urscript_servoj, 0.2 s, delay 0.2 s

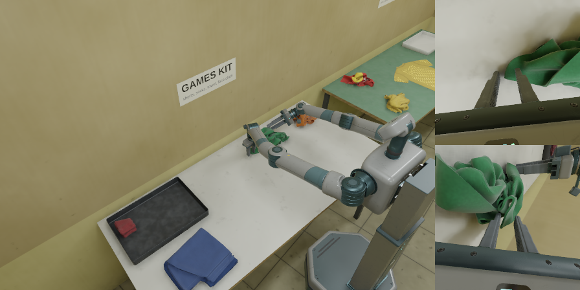R joints 68 15 -62 31 122 -54 -169, 894 -63 88, 36 81 -45, 19 41 89, 31. L joints 80 10 -94 34 89 -70 25, 847 158 15, 14 -7 -99, 0 -100 7, 36. Torso joints 699. Base. Camera -313 1221 1625, 59 -40 -70, -61 -79 -6
servoj([1.1819, 0.2581, -1.0755, 0.5491, 2.1310, -0.9345, -2.9475]) # right
rq_move(194) # right
servoj([1.4004, 0.1774, -1.6328, 0.5991, 1.5516, -1.2168, 0.4370]) # left
rq_move(183) # left
set_torso([0.699])
set_base([0.000, 0.000, 0.0000])

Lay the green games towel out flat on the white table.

servoj([1.1723, 0.1940, -0.8893, 0.4376, 1.9697, -1.0056, -2.9927]) # right
rq_move(205) # right
servoj([1.3969, 0.1633, -1.6310, 0.5842, 1.5520, -1.2186, 0.4355]) # left
rq_move(201) # left
set_base([0.000, 0.000, -0.0002])
